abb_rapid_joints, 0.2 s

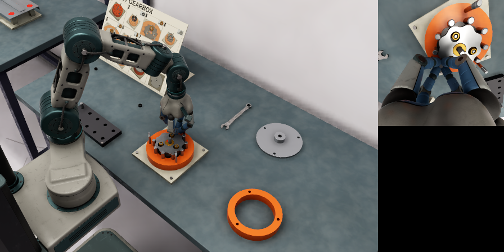R joints -57 89 17 110 0 53 -143, 457 -55 939, 0 0 -100, -36 93 0, 7, tips 0 -12 157, 13 0 156, 0 13 157, -13 0 157. Torso joints 592. Base. Camera -242 -740 1966, 52 46 -72, 67 -74 0
MoveAbsJ [-56.5,88.8,17.2,109.7,0.2,53.3,-143.4], vmax, fine, tool0;
g_MoveTo 6.9;
Set_thumb [0.0,-12.5,156.9];
Set_index [12.7,0.0,156.5];
Set_middle [0.0,13.5,156.8];
Set_ring [-13.0,0.0,157.3];
Set_torso [591.9];
Set_base [0.0,0.0,0.0];

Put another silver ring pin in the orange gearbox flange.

MoveAbsJ [-55.9,87.9,17.6,108.8,0.6,55.0,-143.5], vmax, fine, tool0;
g_MoveTo 0.0;
Set_thumb [0.0,-5.4,153.2];
Set_index [2.7,2.0,151.5];
Set_middle [-2.0,1.4,150.8];
Set_ring [-0.5,2.0,150.8];
Set_base [0.1,0.0,0.0];
